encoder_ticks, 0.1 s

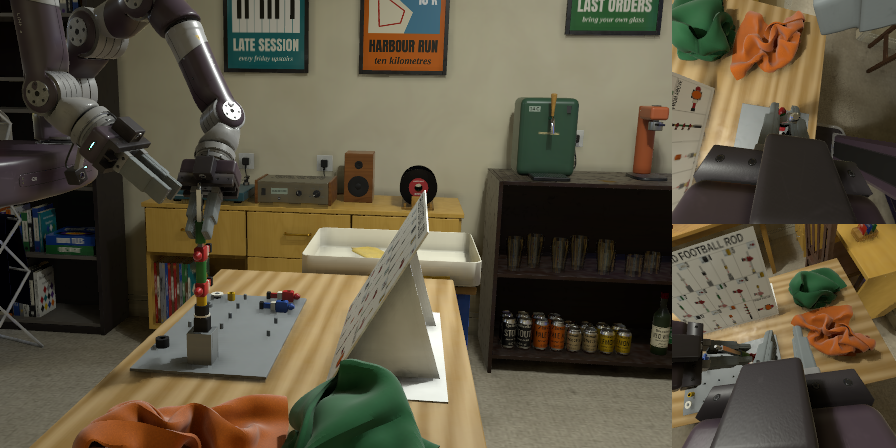R joints 5 0 37 135 0 -44 0, 431 -224 316, 79 -8 -61, -10 -100 0, 26. L joints -24 44 12 95 -104 -37 49, 451 -129 238, 0 -64 -77, -100 0 0, 16. Torso joints 848. Base. Camera 797 -1168 466, -12 97 -20, 99 12 2
2106,2043,2471,3586,2054,1543,2046,26,1774,2547,2179,3126,860,1624,2600,16,848,0,0,2048

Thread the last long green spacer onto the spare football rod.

2106,2043,2471,3586,2054,1543,2046,26,1773,2551,2185,3123,871,1627,2588,9,848,0,0,2048
